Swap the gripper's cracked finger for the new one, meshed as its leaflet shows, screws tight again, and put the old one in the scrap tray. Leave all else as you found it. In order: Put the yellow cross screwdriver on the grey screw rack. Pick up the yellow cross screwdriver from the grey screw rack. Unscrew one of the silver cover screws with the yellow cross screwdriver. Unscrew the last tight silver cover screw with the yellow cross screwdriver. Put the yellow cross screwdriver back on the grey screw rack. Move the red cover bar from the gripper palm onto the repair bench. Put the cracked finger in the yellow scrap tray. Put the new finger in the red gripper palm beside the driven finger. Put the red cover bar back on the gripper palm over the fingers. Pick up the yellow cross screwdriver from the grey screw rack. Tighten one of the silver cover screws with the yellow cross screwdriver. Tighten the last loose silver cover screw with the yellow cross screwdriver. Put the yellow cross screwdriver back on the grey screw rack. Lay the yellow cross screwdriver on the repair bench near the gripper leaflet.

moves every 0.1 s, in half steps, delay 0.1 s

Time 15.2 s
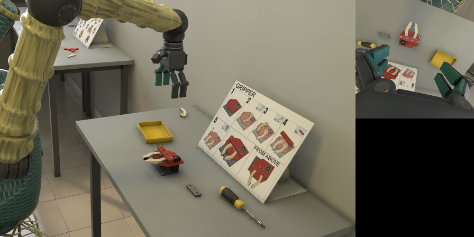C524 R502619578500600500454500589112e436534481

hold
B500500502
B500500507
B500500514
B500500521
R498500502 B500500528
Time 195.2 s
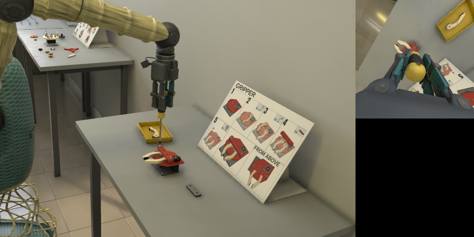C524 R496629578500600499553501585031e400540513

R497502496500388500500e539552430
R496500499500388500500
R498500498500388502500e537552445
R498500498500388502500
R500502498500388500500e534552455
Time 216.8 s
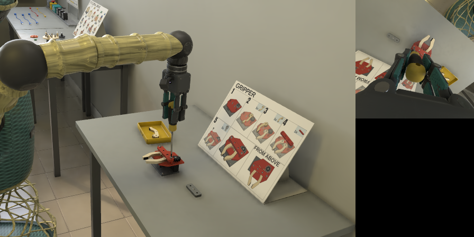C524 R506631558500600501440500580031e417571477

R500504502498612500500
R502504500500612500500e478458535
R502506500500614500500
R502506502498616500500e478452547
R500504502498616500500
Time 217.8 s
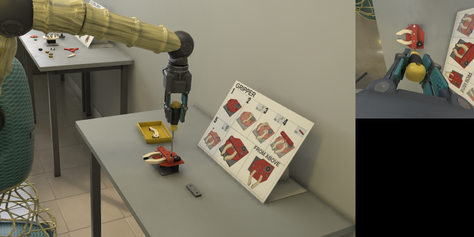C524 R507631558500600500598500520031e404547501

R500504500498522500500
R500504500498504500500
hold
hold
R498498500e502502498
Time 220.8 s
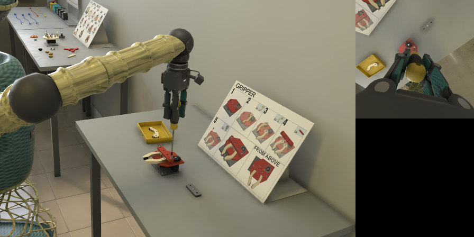C524 R507629557500600500450500413031e426588470

R500500502500426500500e512520496
R500506502500454500500
R500516500
R498514500500520500500
R498506500500552500500
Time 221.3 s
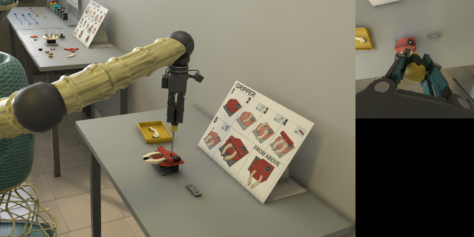C524 R507631557500600500501500400031e428593469

R498504500498578500500e493484505
R498506502498594500500
R498506502500602500500
R498506500500604500500e487476506
R498506500500604500500
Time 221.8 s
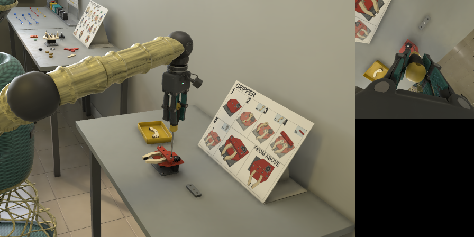C524 R507631557500600500429500430031e425587470

R498506502500606500500e487472510
R497506504500608500500
R499506504500610500500e484466516
R501506504500610502500
R502506502500608502500e486466520
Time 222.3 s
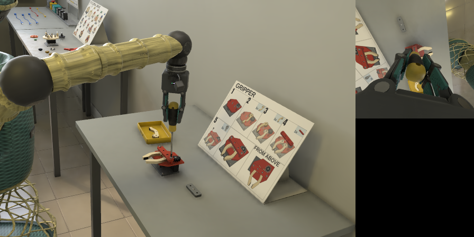C524 R506631557501600500403501523031e421579473

R501506504500608500500
R500506502500610500500e483464522
R502506502500610500500
R504506501500612502500e484460530
R502506502498614500500
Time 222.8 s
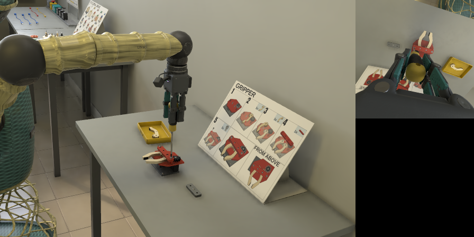C524 R506631558500600501468499595031e416569479

R502506502498614500500e479456537
R502506502498614500500
R502506500500614500500e478454545
R502506500498614500500
R502506500498614500500e475452556
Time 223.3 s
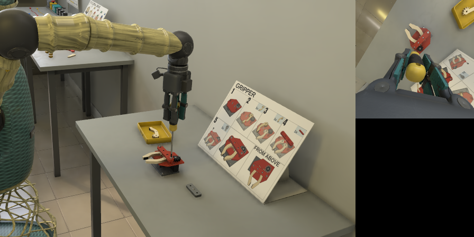C524 R507631558500600500568499574031e410557489

R502506500498612500500
R500506498498596500500e479460555
R500504498498574500500
R500504498498542500500
R500504500498516500500
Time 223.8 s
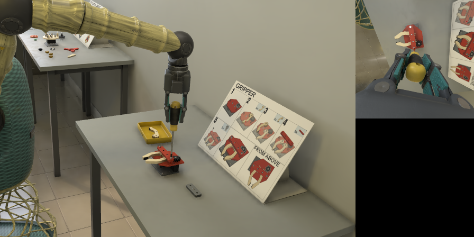C524 R507631558500600501600500502031e404546503

hold
hold
R500496500
R498488502498496500500
R498486502498472500500e506510483
R499492504498444500500e513524464
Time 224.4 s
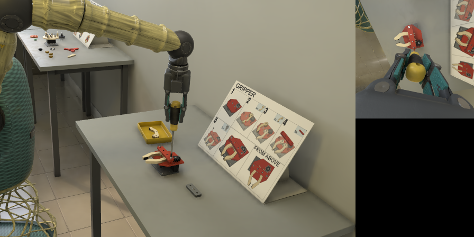C524 R507631558500600500600500496031e403545505

R498500500500416500500e521536449
R498500500500396502500
R496498501500390502500e525546442
R496500503500388500500
R496500501500388500500e523550448
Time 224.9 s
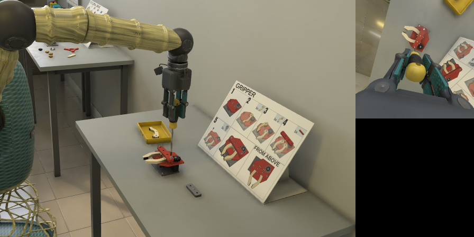C524 R507629558500600499572501570031e408554492

R496500499500388502500
R498500498500388502500e525548458
R498500498500388500500
R500500498500390500500e522544467
R500500498500392500500
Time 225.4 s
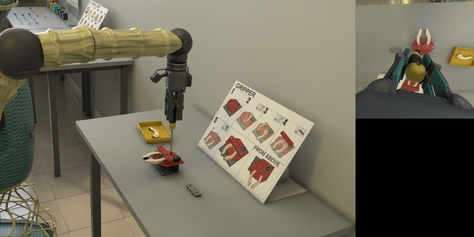C524 R506630558500600500473500596031e414567480

R502500498500394502500e521542475
R500500498500394502500
R500500498500392500500e518538482
R500500500500392500500
R502498500500392500500e518536485
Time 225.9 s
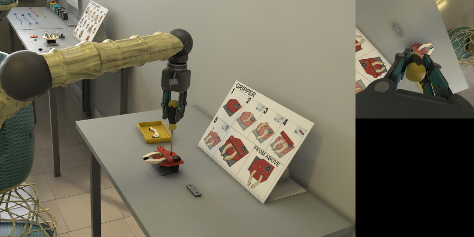C524 R506630557500600500404500527031e420578473

R504498499500394500500
R504500499500394500500e517532490
R502500500500396500500
R502500502500398500500e517530492
R501498504500398500500
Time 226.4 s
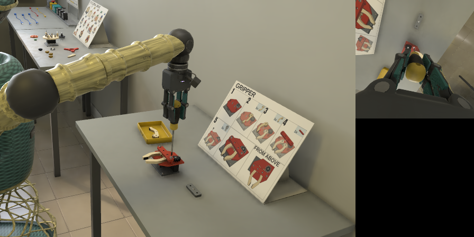C524 R507630556500600500426500433031e424586470

R503500504500402500500e516526496
R500500502500416500500
R502504502500436500500
R500510502500466500500
R498514502500498500500
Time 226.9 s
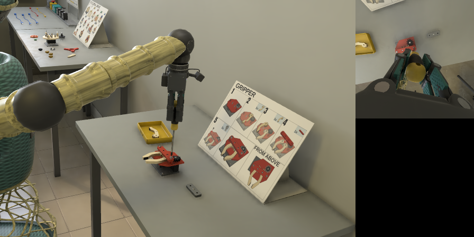C524 R507630557500600500499500400031e428593469

R498510500500534500500e500502498
R498504500500562500500e496492501
R498504500500584500500
R498504500500598500500e487476506
R498506502500602500500
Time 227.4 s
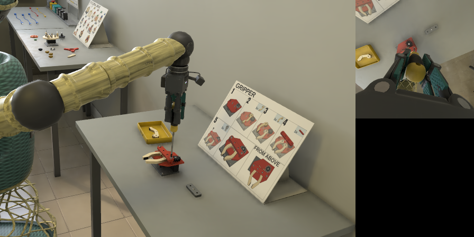C524 R507632557500600500462500407031e427591469

R498506502500602500500e487474508
R496506503500604500500
R496506503500604500500e485472508
R498506502500606500500
R500506502500608502500e486470514
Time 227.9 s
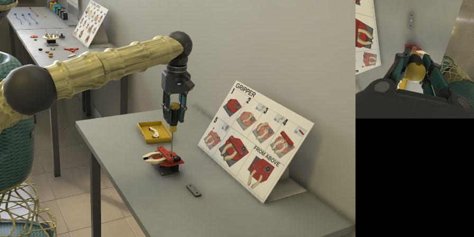C524 R506632557501600500402501479031e423583471

R501506504500608502500
R501506504500608500500e486466518
R501506504498608500500
R502506502500608500500e483464522
R502506502500608500500
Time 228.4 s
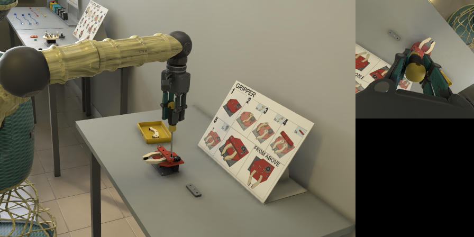C524 R506632558501600500430500572031e418573476

R502506502500610500500e482462529
R502506502500610500500
R502506502498610500500e480456535
R502506502498612500500
R502506500500614500500e478454545
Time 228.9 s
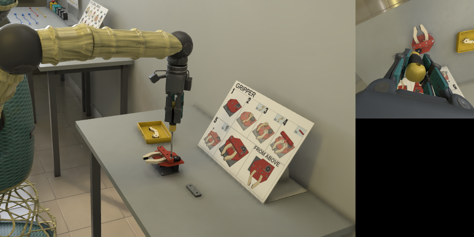C524 R507632558500600500525500597031e413563484

R502506500500614500500
R502506498498614500500e477452553
R502506498498610500500
R500504498498592500500e481460553
R500504498498568500500
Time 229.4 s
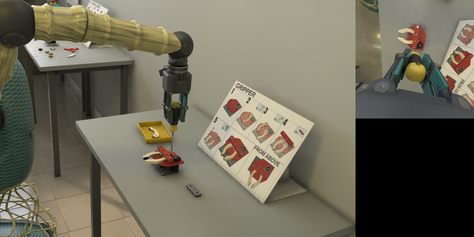C524 R507632558500600501597499526031e406550497

R500504498498536500500
hold
hold
R502496502
R503488504498496502500
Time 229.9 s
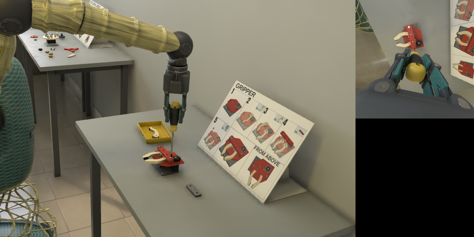C524 R507632558501600501600499495031e404546502

R501488504498472500500e508512487
R497494504500442500500e511524464
R496498501500416500500e519536449
R496500501500396500500
R496500503500388500500e525548446
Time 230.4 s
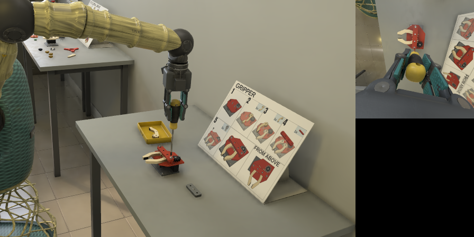C524 R507630558500600500594500534031e406550496

R496500503500388500500
R498500498500388500500e524548452
R496498499500388502500
R496500497500390502500e523548461
R498500498500392500500
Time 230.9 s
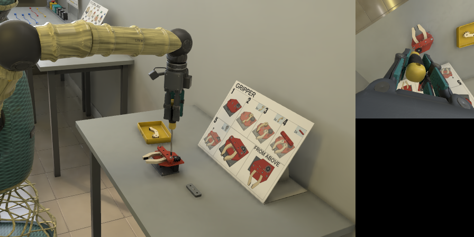C524 R506630558500600500516500599031e413563483

R500500498500394500500e522544471
R500498498500394500500
R500500498500392500500e521540477
R500500498500392500500
R502500498500394500500e520538483
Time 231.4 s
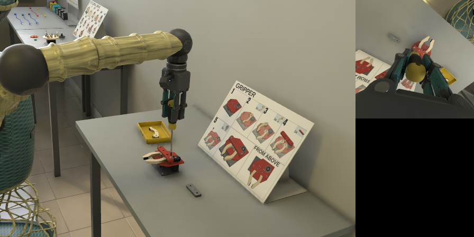C524 R506630557500600500424500565031e418575475

R502500500500394500500
R502502500500392500500e521534487
R502500500498392500500
R502500500500394500500e517532490
R502500502500396500500
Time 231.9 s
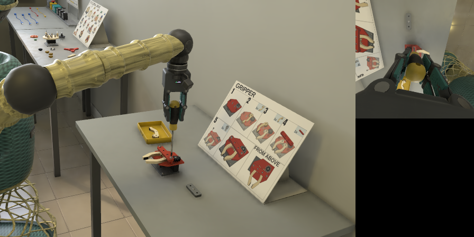C524 R506630557500600500405500469031e423584471

R504500501500398500500e517530494
R502498502500398500500
R502500502500402500500e516528496
R500498502500414500500
R501502504500434500500
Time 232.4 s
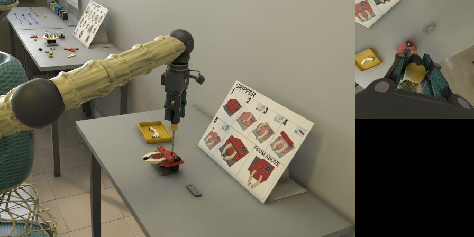C524 R507630557500600500472500404031e427592469

R501510504500464500500
R500516502500494500500
R500512498500530500500e499502496
R498506498500560500500e496494499
R498506500500582500500
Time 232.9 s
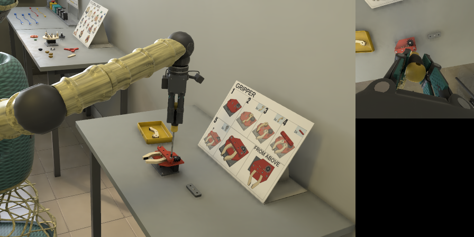C524 R507632557500600500493500400031e428594468

R498506500498596502500
R498506502498604502500e489476508
R498506502500604500500
R496506501500604500500e484476504
R496506501500604500500
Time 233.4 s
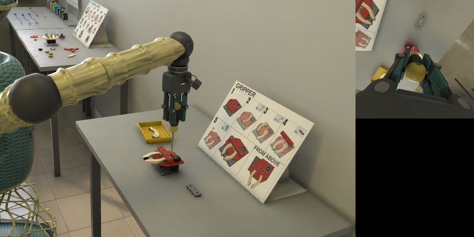C524 R507632557500600500419500441031e425587470

R498506502500606500500e485470512
R499506504500608502500
R501506504500610500500e486468516
R501506504500610500500
R501506504500608500500e486466520
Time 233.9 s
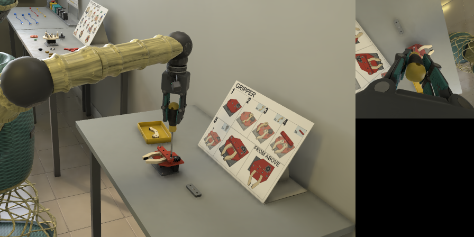C524 R506632557500600500407500536031e421579473

R503506504500608500500
R503506504500610500500e483462524
R502506502500610500500
R502506502500610500500e482460529
R502506502500612500500
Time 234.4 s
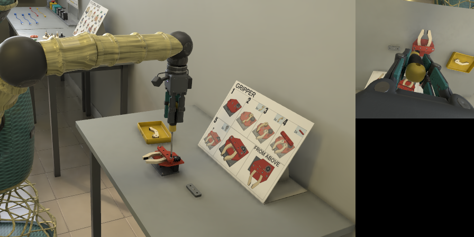C524 R506632558500600500482500598031e416568479

R502506500500614500500e478456535
R502506500498614500500
R502506500498614500500e478454547
R502506500498616500500
R502506498498612500500e477454553
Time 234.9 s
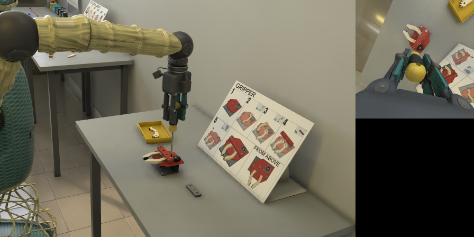C524 R507632558500600500577500564031e410557489

R500506498498594500500
R500506498498570500500
R500506498498540500500
hold
hold
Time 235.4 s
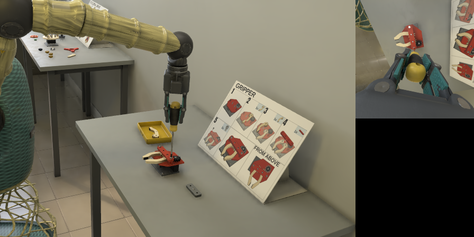C524 R507632558501600501600499497031e404547500

hold
R500496502
R501490504498496502500e504502499
R499488504498472500500e508512483
R498492502500444500500e512524466
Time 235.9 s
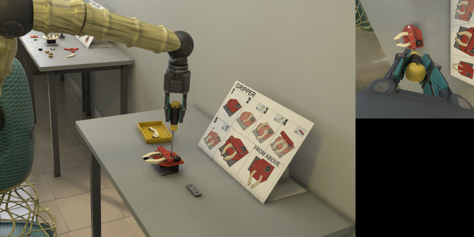C524 R507631558500600500600500496031e405547501

R498496500500416500500e518536453
R498500500500396500500
R496502501500388500500e525548448
R496500501500388502500
R498500498500388502500e526548454
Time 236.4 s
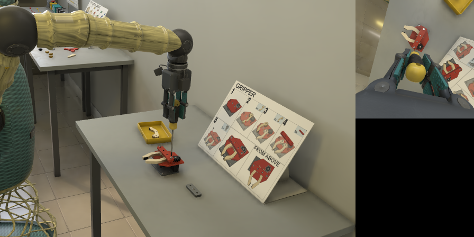C524 R507630558501600500571500570031e409557489

R498500498500388500500
R498500498500390500500e521546463
R498498500500392500500
R500500498500394500500e520544471
R498500498500394500500
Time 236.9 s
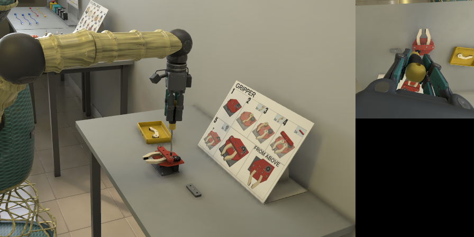C524 R506630558501600500475500597031e416569478

R500500498500394500500e519540477
R500498498500392500500
R502500498500392500500e520538483
R500500498500394500500
R502500500498394500500e519534487
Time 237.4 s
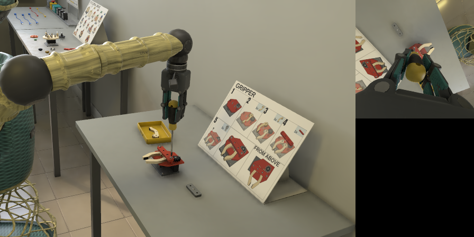C524 R506630557500600500404500529031e421580472

R502500502498396500500
R502500502500398500500
R502498502500398500500e515530492
R502498502500398500500
R502502502500398500500e517530494
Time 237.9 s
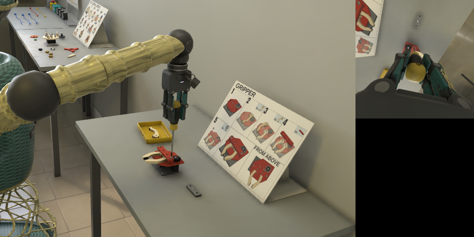C524 R507630557500600500417500444031e425588470

R500500502500400500500
R500500502500412500500
R500500502500430500500e512518498
R500508502500460500500
R500518500500492500500
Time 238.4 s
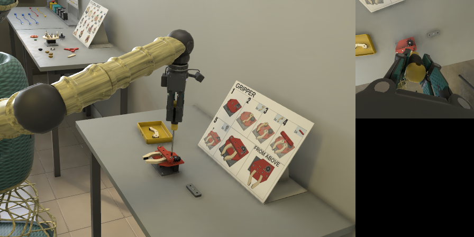C524 R507630557500600500498500400031e429594468

R500512500500528500500
R498506500498556500500
R498506500498580502500e493484505
R498506498500596502500
R498506498500604502500e488480504
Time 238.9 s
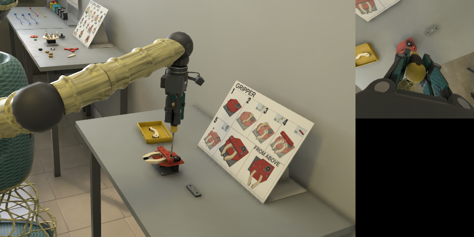C524 R507632557500600500466500406031e428593468

R498504500498604500500
R498504502498604500500e487472510
R498504502500604500500
R498504502500606500500e485470510
R499504504500608500500
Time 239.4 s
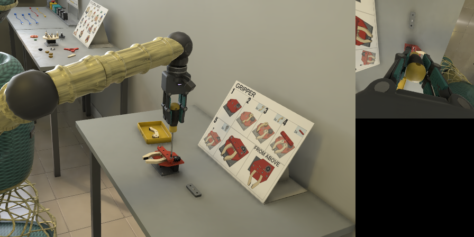C524 R506632557500600500403500474031e424586470

R499506506498608500500e486468516
R501506504500608500500
R502506502500608500500e486466518
R502506502500608500500
R502506502500610500500e485462522
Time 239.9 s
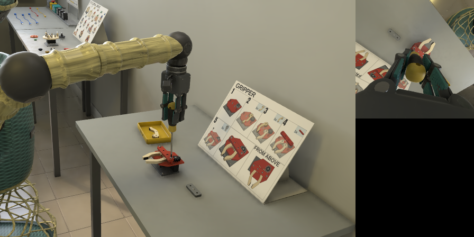C524 R506632558500600500427500569031e419576474

R502506502500610500500
R504506501500608500500e484462528
R504506501498610500500
R502506502498614500500e479456537
R502506500498614500500
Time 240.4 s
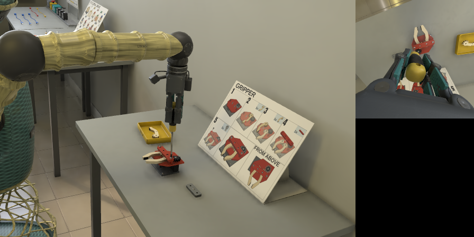C524 R507632558500600501510499599031e414565481

R502506500498614500500e477454543
R502506498498614500500
R500506498498612500500e477452552
R500506498498596500500
R500506498498574502500
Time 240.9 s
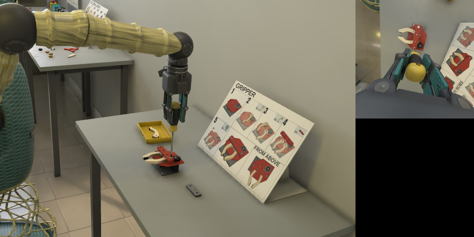C524 R507632558501600501596499529031e408553493

R500506498498542502500e493484527
hold
R500506498
hold
R500504500
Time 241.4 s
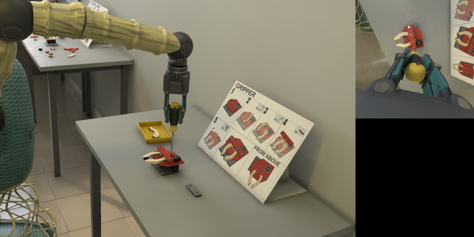C524 R507632558501600501600499495031e405549498

R500498502
R502490502498496500500
R501488504498472500500
R497490504500444500500e512522468
R496496501500416500500e519538449
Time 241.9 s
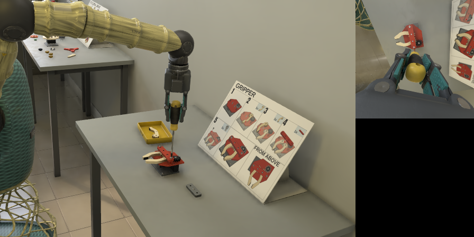C524 R507631558500600499600500504031e406549498

R498500498500396500500
R496500501500388502500e526548450
R496500503500388502500
R498500500500388500500e525548456
R498500498500388500500
